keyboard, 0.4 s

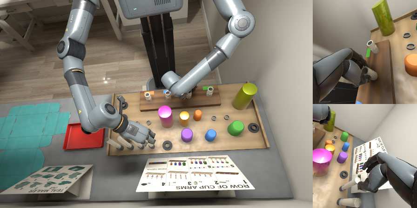R -146 689 183, 1 100 0, 91 -1 -42, 40, tips 17 19 123, 26 75 125, 6 75 125, -13 40 67. L 71 841 473, -1 100 0, -81 0 -58, 21, tips 17 -27 123, 25 -65 124, 6 -63 124, -13 -42 57. Base. Camera 948, -12 89 43, 99 14 0

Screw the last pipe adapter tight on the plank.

L> d1 e27 x15
